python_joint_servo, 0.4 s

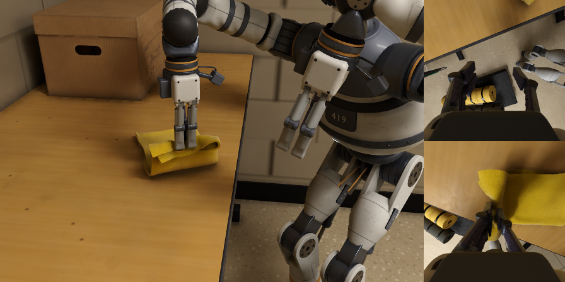R joints 142 26 73 87 -66 -85 77, 472 -104 94, 1 3 -100, -34 -94 -3, 7. L joints 146 47 90 104 -63 -91 -5, 413 152 190, 11 -24 -97, -91 -42 0, 75. Torso joints 353. Camera 901 547 494, -54 -70 -46, -79 61 0
right.servo_j([2.474, 0.451, 1.278, 1.520, -1.158, -1.481, 1.347])
right.gripper.move(0.007)
left.servo_j([2.554, 0.829, 1.564, 1.817, -1.095, -1.583, -0.082])
left.gripper.move(0.075)
torso.move(0.353)

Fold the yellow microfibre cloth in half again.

right.servo_j([2.482, 0.583, 1.321, 1.612, -1.164, -1.484, 1.329])
right.gripper.move(0.005)
left.servo_j([2.548, 0.830, 1.560, 1.820, -1.098, -1.578, -0.082])
torso.move(0.355)
